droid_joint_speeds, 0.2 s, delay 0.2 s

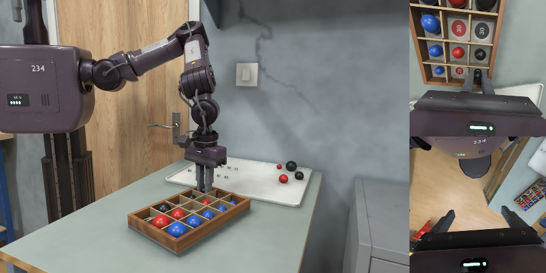R joints 158 11 -119 83 80 115 -43, 307 17 470, 0 0 -100, 0 100 0, 110. L joints 6 116 -32 109 -58 17 -122, 332 518 39, 0 -1 -100, -73 -68 1, 18. Torso joints 735. Base. Camera 1054 442 336, -97 10 -21, 10 99 1

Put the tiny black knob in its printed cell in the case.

[0.00, 0.00, 0.00, 0.00, 0.00, 0.00, 0.00, 0.00, -0.02, -0.02, 0.01, -0.02, 0.01, -0.01, -0.01, 1.00, 0.000, 0.000, 0.000, 0.00]
